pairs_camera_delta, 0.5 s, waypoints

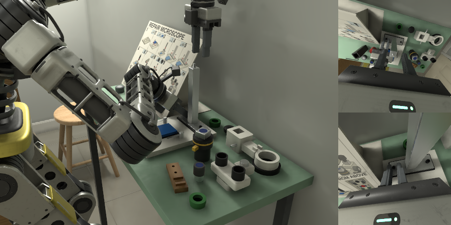R 47 0 992, 64 47 61, 47 38 -80, 14. L 90 -176 877, 1 90 44, 48 39 -79, 40. Base. Camera 484, -1 -90 -44

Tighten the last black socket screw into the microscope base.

R: position x=+10 y=+3 z=-5 rotation rx=-0.4 ry=+0.2 rz=+0.2 grip=-1 | L: position x=+0 y=+0 z=+0 rotation rx=+0.2 ry=+0.0 rz=-0.1 | base forward=+0 left=+0 turn_left=+0.0
